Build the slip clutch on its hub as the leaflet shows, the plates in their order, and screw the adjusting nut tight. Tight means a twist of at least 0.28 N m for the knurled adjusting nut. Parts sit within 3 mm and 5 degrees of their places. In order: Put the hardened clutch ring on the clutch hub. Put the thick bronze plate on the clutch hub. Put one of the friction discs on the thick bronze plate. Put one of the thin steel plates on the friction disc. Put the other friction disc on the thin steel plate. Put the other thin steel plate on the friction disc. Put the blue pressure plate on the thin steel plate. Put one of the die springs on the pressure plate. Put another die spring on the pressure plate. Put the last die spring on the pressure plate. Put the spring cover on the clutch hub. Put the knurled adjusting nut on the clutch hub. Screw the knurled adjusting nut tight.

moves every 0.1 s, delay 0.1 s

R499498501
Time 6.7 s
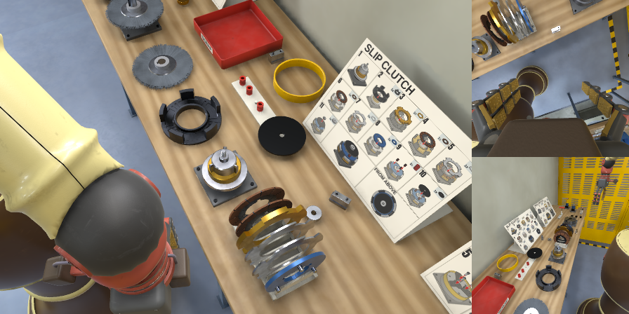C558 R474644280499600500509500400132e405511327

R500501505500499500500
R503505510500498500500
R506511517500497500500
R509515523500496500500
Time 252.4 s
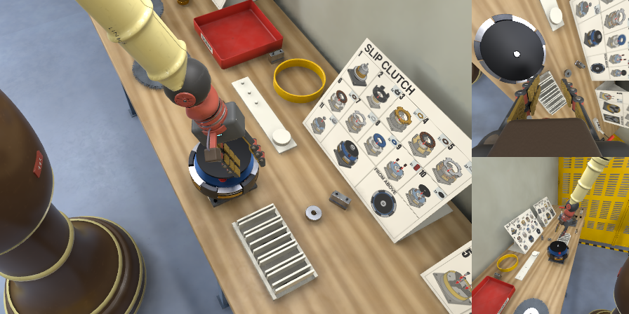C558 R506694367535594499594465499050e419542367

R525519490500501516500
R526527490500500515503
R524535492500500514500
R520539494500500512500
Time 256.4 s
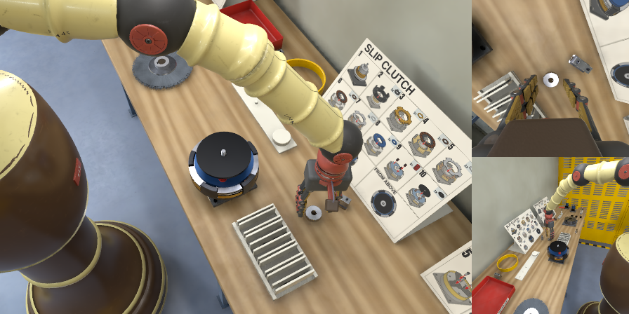C558 R548730356499600499600501498059e470588359

R499508500500500500495
R500506501500500500505
R500503501
hold
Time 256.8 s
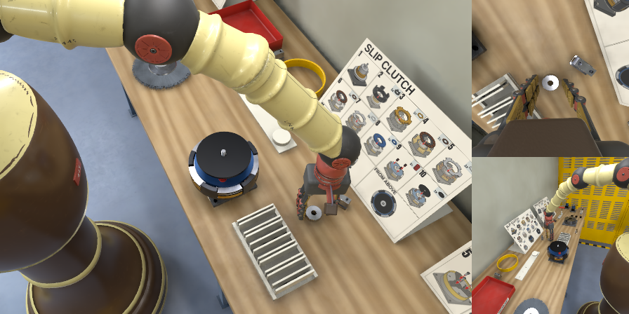C558 R548733357499600499600501498054e471591359

R498499500
hold
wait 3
R499499500
R499500500
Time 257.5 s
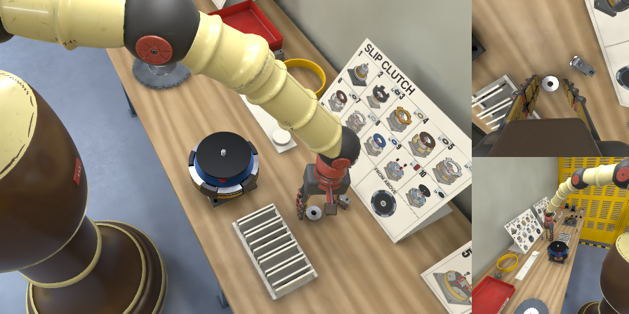C558 R548734357499600499600501498054e471592359

R499501500500500499503
R499502499
R499503499500500500500
R499503500
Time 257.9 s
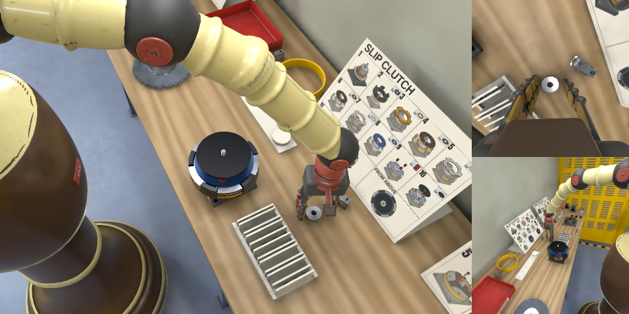C558 R548735357500600499600500498054e471592359

R499502500500500500497
R499500500
R498499499
hold
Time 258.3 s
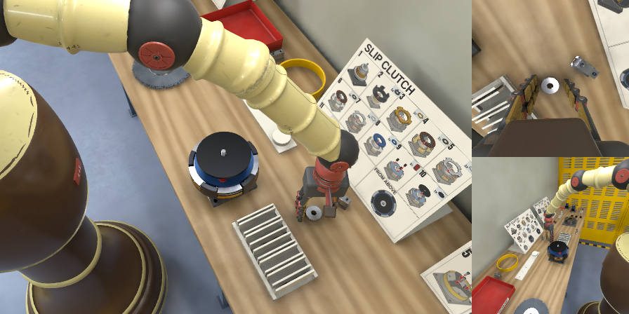C558 R548737357499600499600501498057e471594359

R499499500500500500505
hold
R499498500
hold
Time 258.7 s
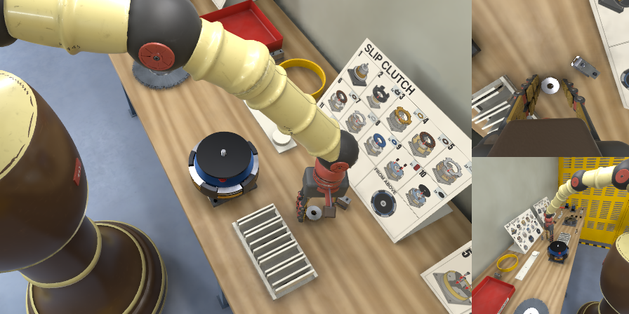C558 R548737357499600499600501498052e471594359

hold
hold
R499498500500500500481
hold
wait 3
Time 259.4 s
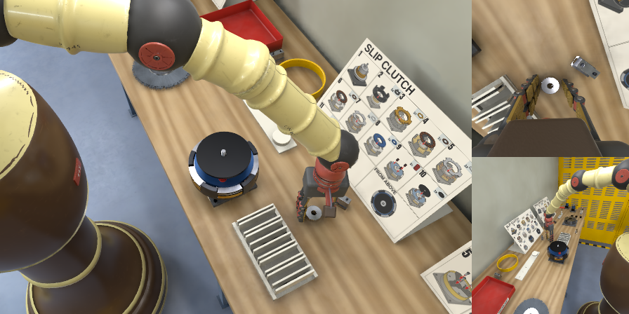C558 R548737357499600499600501498051e471594359

hold
hold
hold
hold
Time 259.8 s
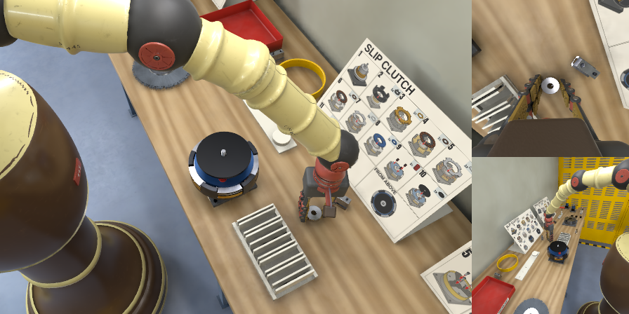C558 R548737357499600499600501498041e471594359

hold
hold
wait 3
R498492499
R498485499
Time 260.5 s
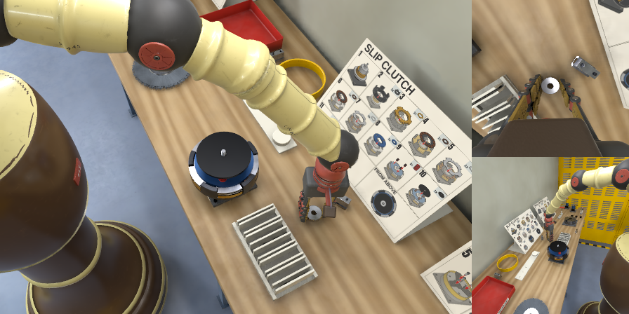C558 R548737357499600499600501498040e471594359

R500476500
R498471501
R495466503
R489464505500500500500
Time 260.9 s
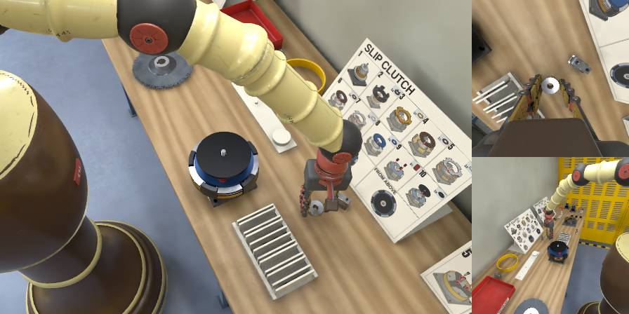C558 R547727357500600499600500498040e470587359

R484464508
R479466509
R478468510
R477470511
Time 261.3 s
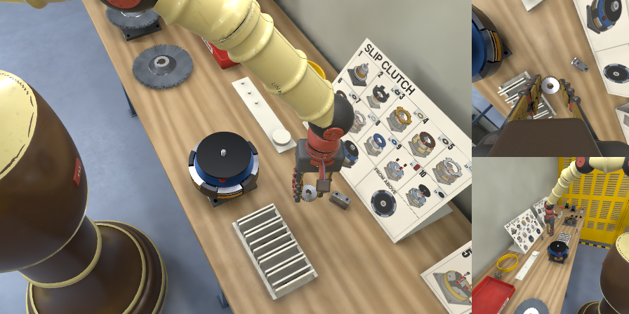C558 R539711361501600498600499498040e463568362

R477474512
R476477512
R473479511
R471479512
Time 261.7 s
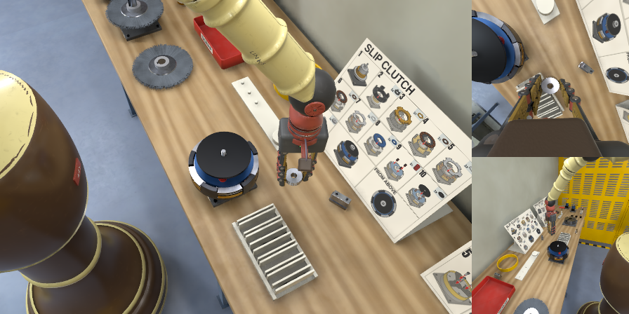C558 R529701366500600498600500498040e456555365

R469482513
R468484514
R467488515
R466492516
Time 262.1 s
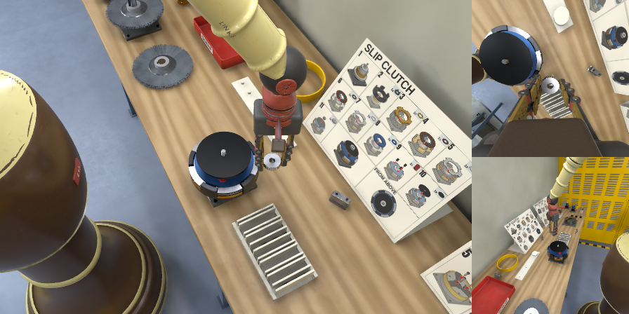C558 R516695373500600498600500498040e448545368

R465497515
R464500514
R465502514
R467503513
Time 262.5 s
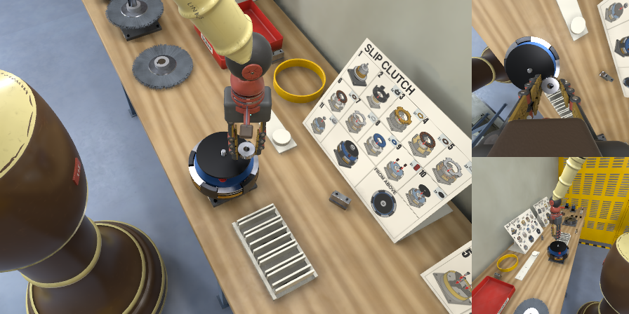C558 R503696379500600498600500498040e442541371

R473505511
R479507508
R486508505
R490507502
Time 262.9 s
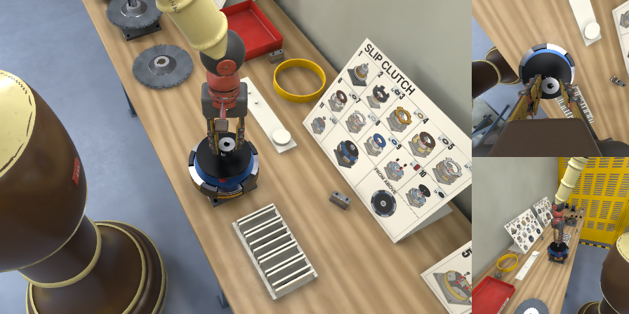C558 R493699384500600498600500498040e439539375

R495503500
hold
R499498499
hold
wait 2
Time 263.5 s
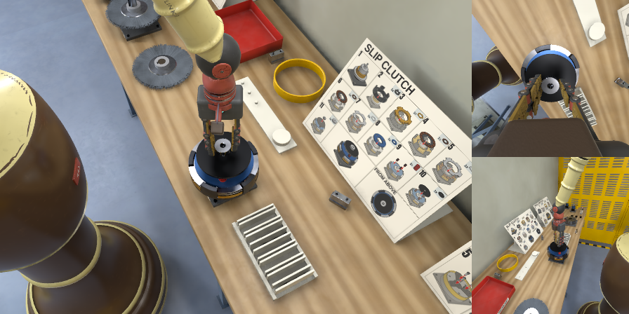C558 R491701385500600498600500498040e439540375

R500498499
R500499499
hold
R499500499
R499500498501500499500
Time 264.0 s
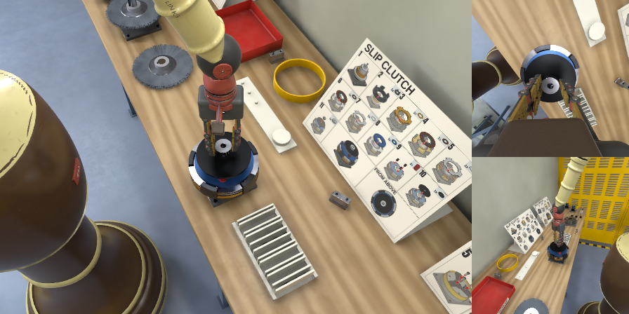C558 R491701385500600498600500498040e440541375

R499500498
R499500498
hold
R499499499
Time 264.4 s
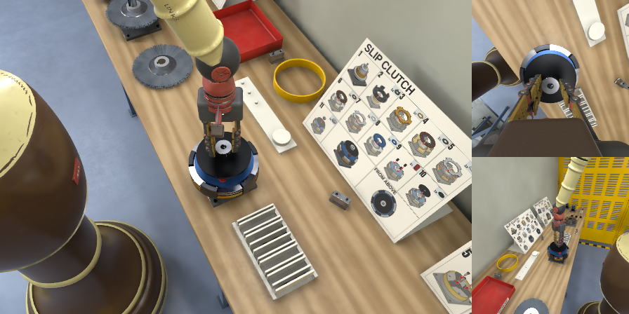C558 R491702384500600499600500498040e440541375

hold
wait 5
R499498498
hold
hold
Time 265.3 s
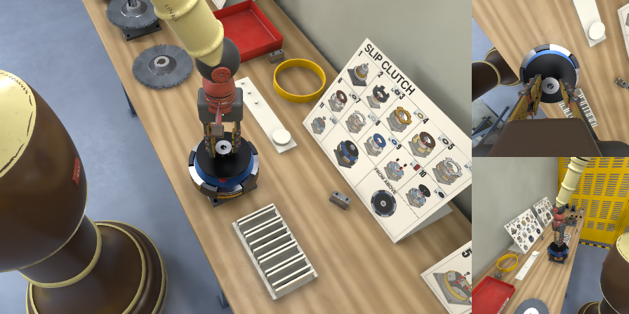C558 R491702384500600499600500498040e440541375

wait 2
R500499499
hold
R499500498
R499500498
R499498499
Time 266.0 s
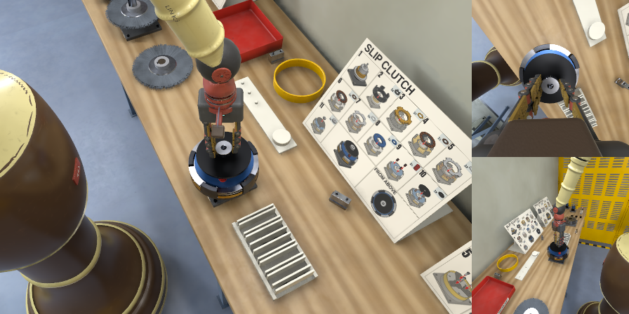C558 R492702384500600499600500498040e440541375

hold
hold
hold
hold
hold
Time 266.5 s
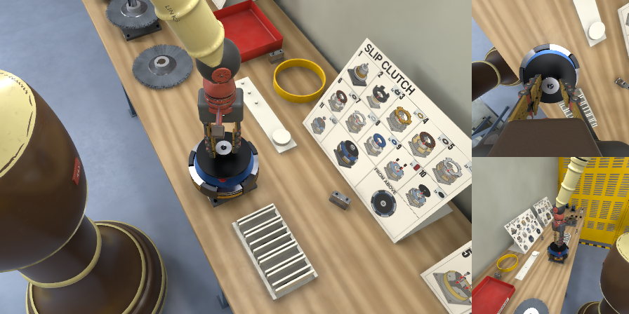C558 R492702384500600499600500498040e440541375

R499498498
R498498497
hold
hold
hold
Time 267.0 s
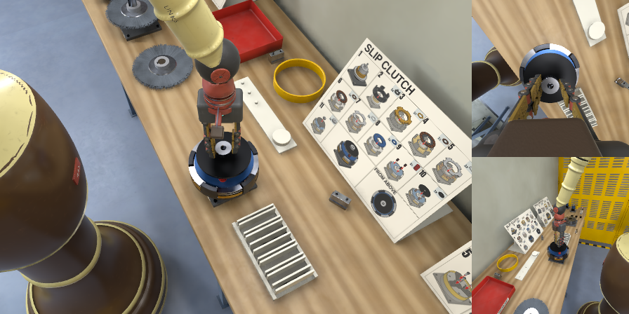C558 R491702384500600499600500498040e440541375

R499499499
R499500499
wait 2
R499500498
R499501499
hold
R500500498
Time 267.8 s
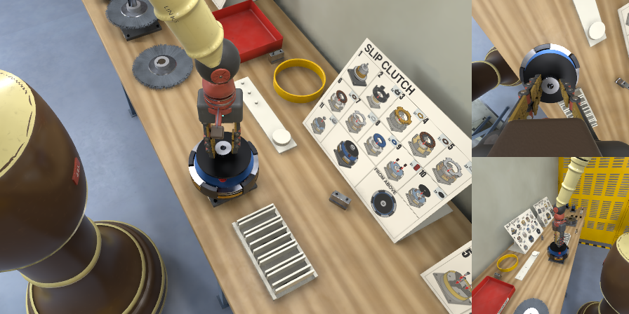C558 R491702384500600500600500498040e440541375

R499499498
R499500499
hold
hold
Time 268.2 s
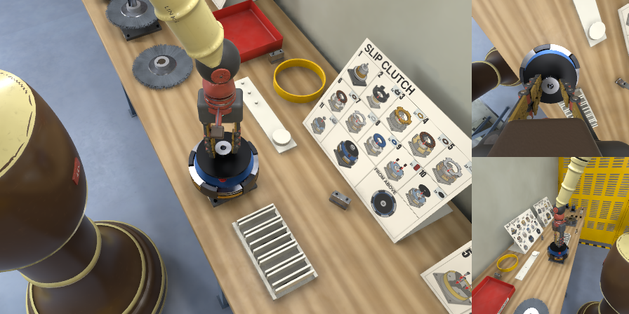C558 R491703384500600499600500498040e440542375

R498501499
hold
R499499498
hold
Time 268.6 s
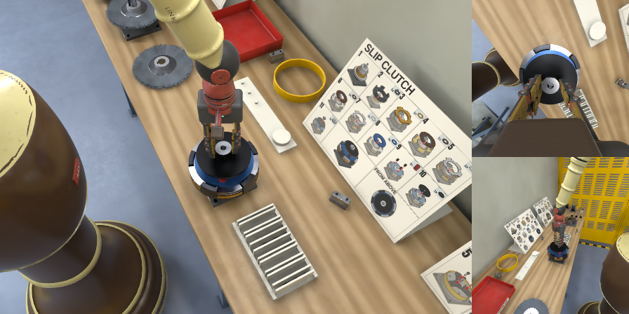C558 R491703384500600499600500498040e440542375

R498499499
R498500499
R499501499
R499502499
hold
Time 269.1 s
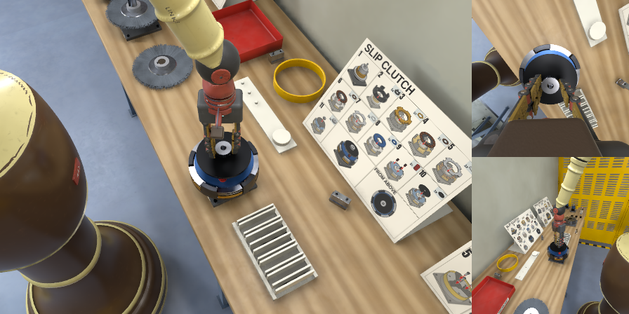C558 R491703384500600499600500498040e441542375

hold
R499501499499500501500
hold
R498500499
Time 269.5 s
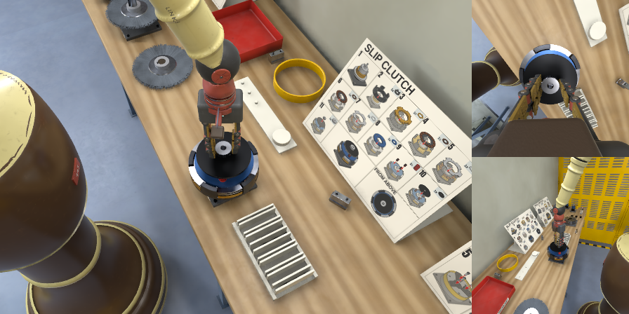C558 R491703384500600499600500498040e441542375

hold
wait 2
R499500499
hold
R498500498
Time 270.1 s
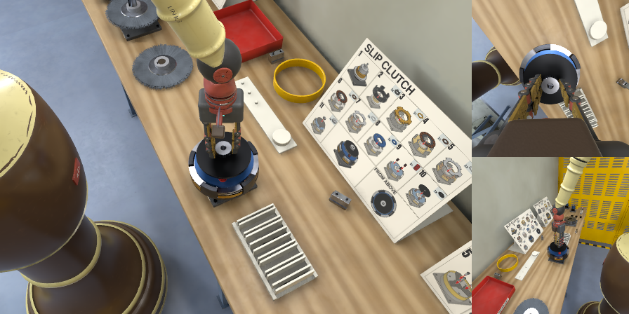C558 R491703384499600498600501498040e441542376

hold
R497500498
R497500499
hold
R497501500
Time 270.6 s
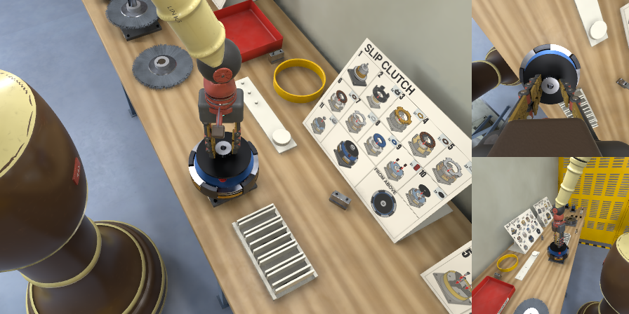C558 R491703384499600498600500498040e441542376

hold
R498500500
R499500501
R499501500
hold
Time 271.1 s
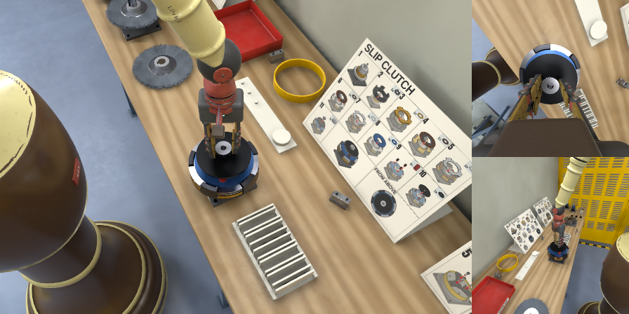C558 R491703384499600498600500498040e441542376

R500500499
hold
R500500498
hold
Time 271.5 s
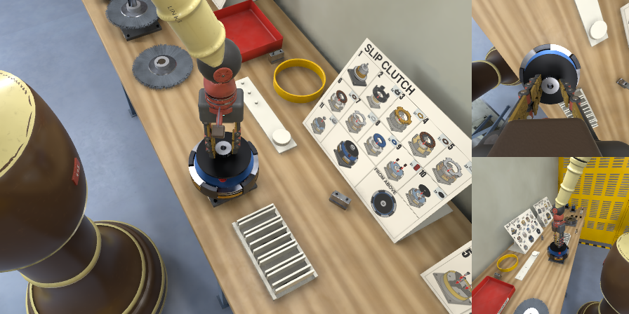C558 R491703384499600498600501498040e441542376

R500500497
R499500497
R498500496
hold
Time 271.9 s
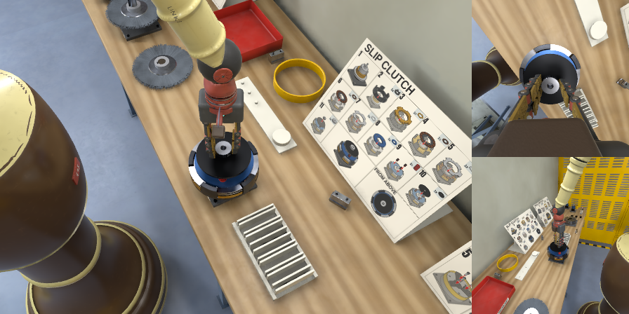C558 R491703384499600499600501498040e441542375

hold
R499498498500500500500
hold
hold
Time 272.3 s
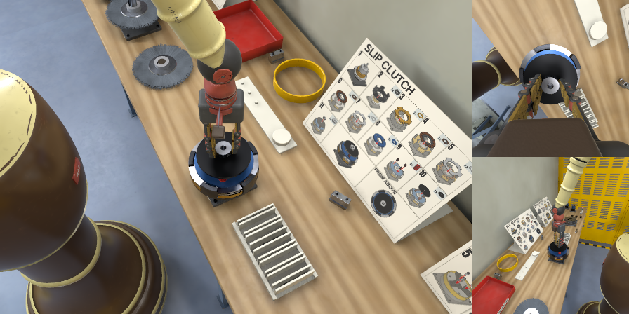C558 R491703384499600499600501498040e441542375

hold
R499498498
R499498498500502500500
R499499498500508500500
R499499499500516500500
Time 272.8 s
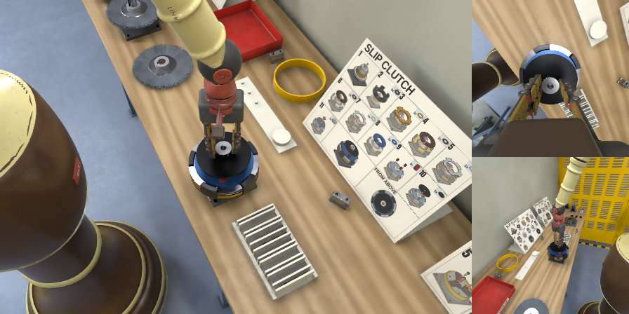C558 R491703384499600499600501495040e441542375

R499500499500527500500
R498500499500535500500
R498499499500540500500
R498499499500542500500
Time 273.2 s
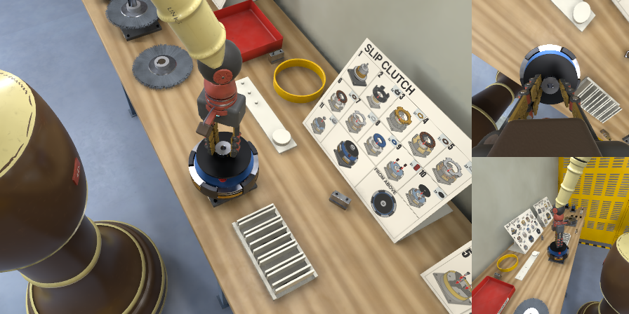C558 R492703384499600499585501448040e441542375

R497500499500543500500
R497500499500543500500
R497499499500543500500
R497499500500543500500
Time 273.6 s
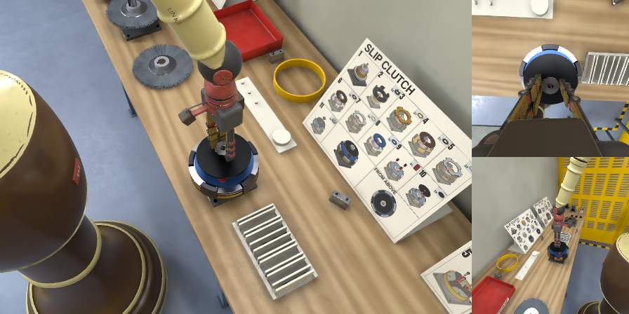C558 R492703384499600500537501407040e441542375

R497500500500543500500
R497500500500543500504
R497500501500543500500
R497499501500543500500
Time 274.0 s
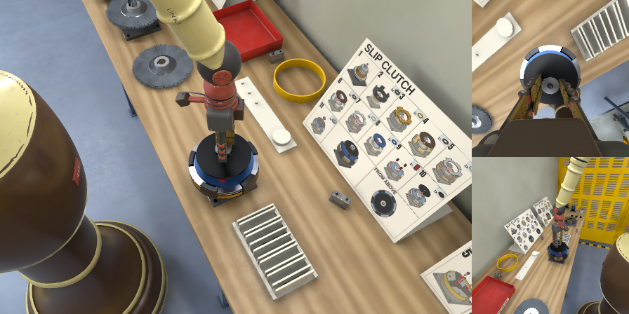C558 R492704384500600501474501403040e441542375

R497499502500543501500
R497500502500543501500
R497500502501543500500
R498500502501543500500
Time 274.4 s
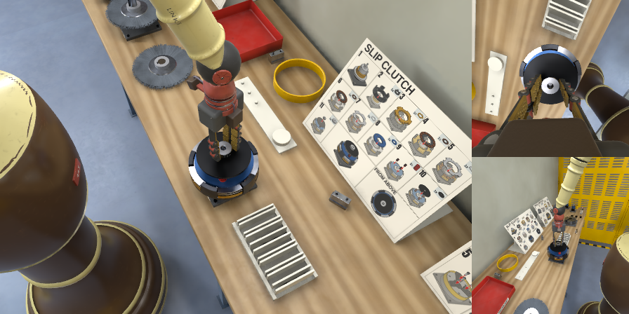C558 R491704383500600501422501438040e441542375

R498499502501543500500
R498499503501543500500
R499500503501543500500
R499500503501542500500
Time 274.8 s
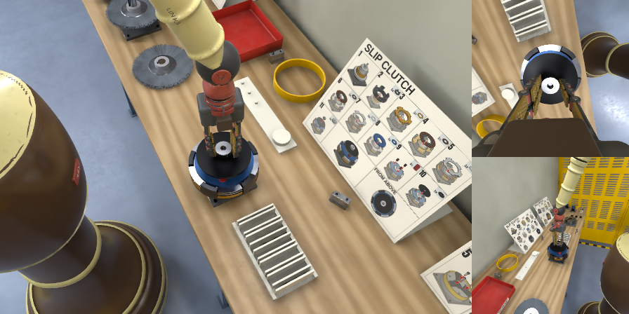C558 R491704383501600501401501489040e441542375

R499499503501542500500
R499499503501538500500
R500499503501522500500
hold
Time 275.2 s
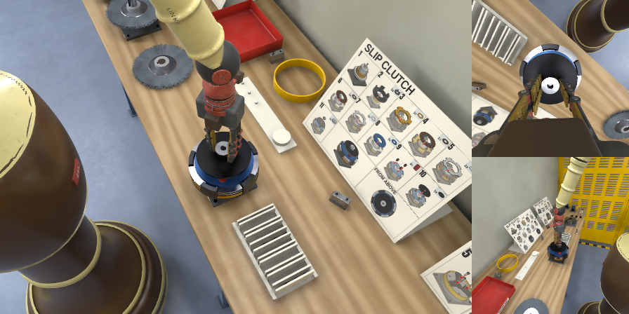C558 R491704384501600500411501545040e441542376

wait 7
R500499502
R500499501
R500499500
R500499499
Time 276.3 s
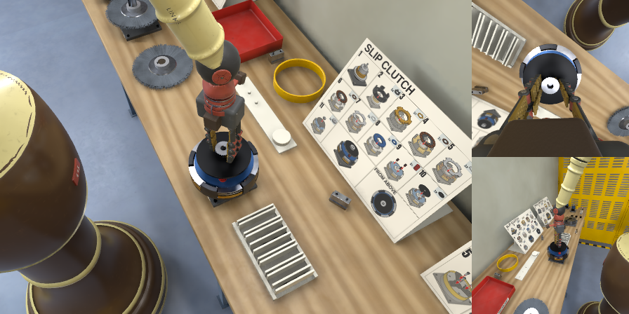C558 R491704384501600500411501546040e441542375

hold
hold
hold
R500499499500500500490
hold
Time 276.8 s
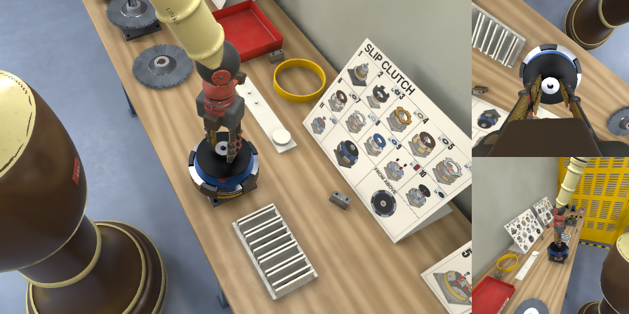C558 R491704384501600500412501547040e441542375

hold
hold
hold
hold
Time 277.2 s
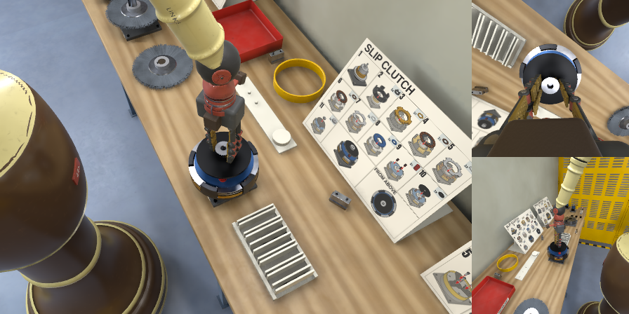C558 R491704384501600500412501547040e441542375

hold
R499499499
R499499499501499500500
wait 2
R500499500
hold
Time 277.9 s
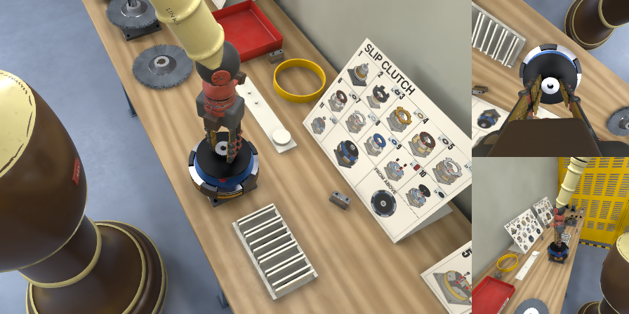C558 R491704384501600501411501546040e441542375

hold
hold
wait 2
R499498499500500500521
hold
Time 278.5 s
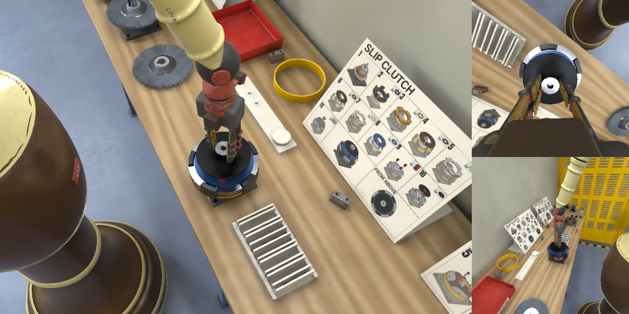C558 R491704384501600501411501546040e441542375

hold
hold
hold
hold
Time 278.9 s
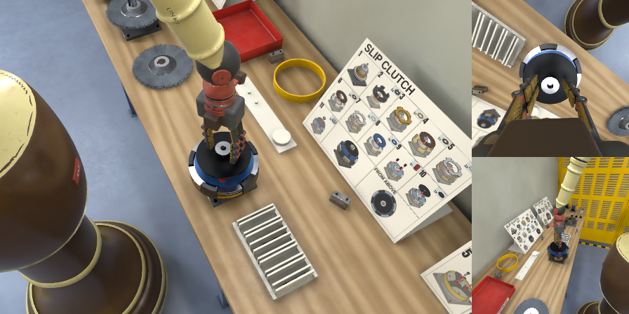C558 R491704384501600500411501546061e441542375

R499499499
hold
hold
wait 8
R499498499500493500500
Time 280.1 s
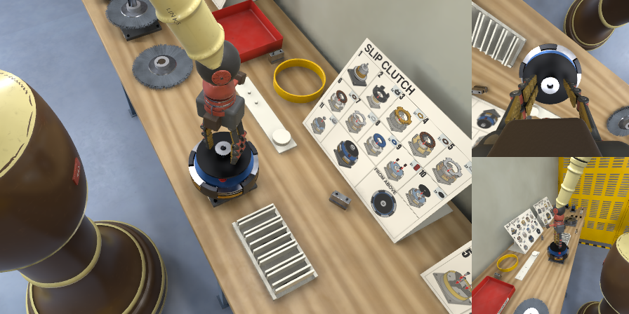C558 R491704384501600500411500546061e441542375

R499498499500481500500
R499498499500472500500
R499499498500469500500
R499499498500469500500
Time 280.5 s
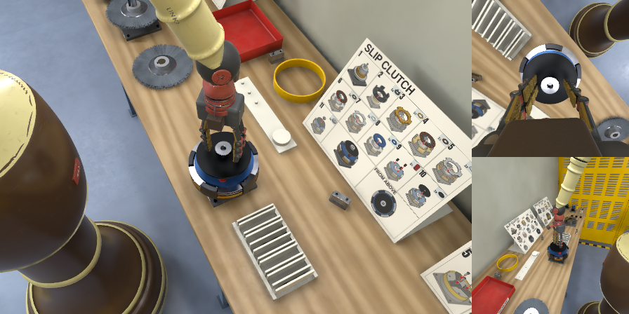C558 R491704384501600500403500523061e441542375

R500498499500469500500
R500498499500469500500
R499498499500469500500
R498499498500469500500
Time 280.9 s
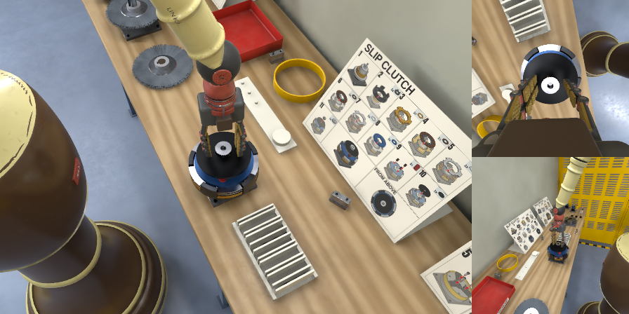C558 R491704383500600500404500471061e441542375

R499498499500469500500
R499498499501469500500
R499498499501469500500
R499499498500470500500
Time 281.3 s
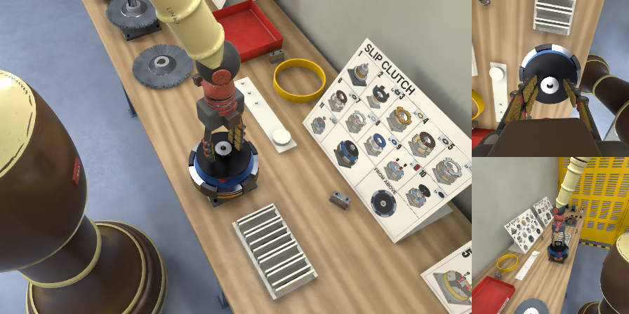C558 R491704383500600501424500435061e441542375

R499499499500470500500
R499499500500469500500
R499498499500469500500
R499498499500469500500
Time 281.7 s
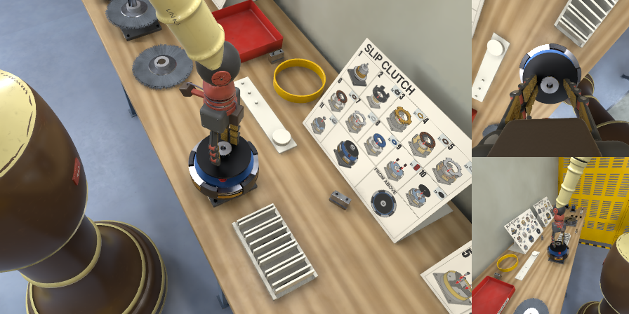C558 R491704383499600501466500406061e441542375

R499498499500469500500
R499499499500469499500
R499499499500469499500
R499498498500469500500
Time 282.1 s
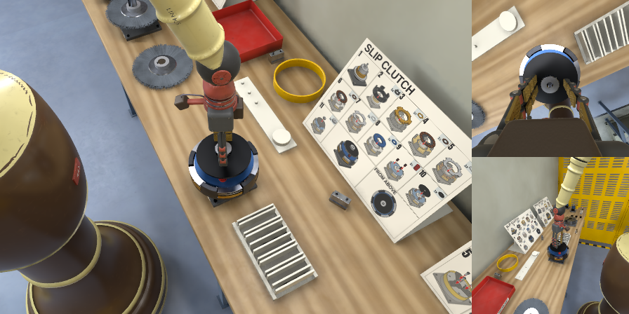C558 R491704383500600500512500401061e441542375

R499498499500469500500
R500498499500470500500
R499498499500470500500
R499498499500469500500
